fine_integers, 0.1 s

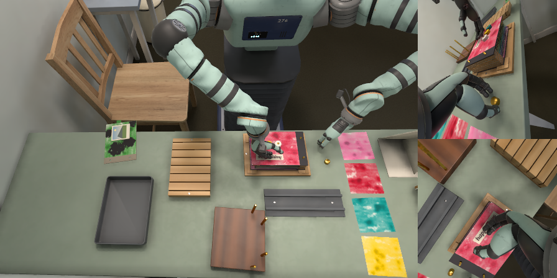R 550 0 93, 18 81 -56, -13 -55 -83, 36, tips 13 15 105, 20 63 105, 5 63 105. L 471 197 22, 1 0 -100, -69 72 0, 27, tips 13 -19 104, 20 -59 105, 5 -59 105. Base. Camera 892 -164 883, -45 -6 -89, -2 100 -5
55012,-42,9329,-21598,2409,-1232,3568,1285,1513,10488,1981,6336,10534,521,6344,10542,47141,19748,2228,-11733,29099,-57,2709,1285,-1938,10425,1976,-5932,10539,542,-5883,10522,0,0,0

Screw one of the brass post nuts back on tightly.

54989,-150,8885,-21601,2413,-1241,3626,1293,1544,10478,1979,6358,10537,519,6321,10541,47066,19736,1381,-11759,29094,-67,1858,1284,-2320,10424,1978,-5482,10538,542,-5434,10520,-2,-2,-1
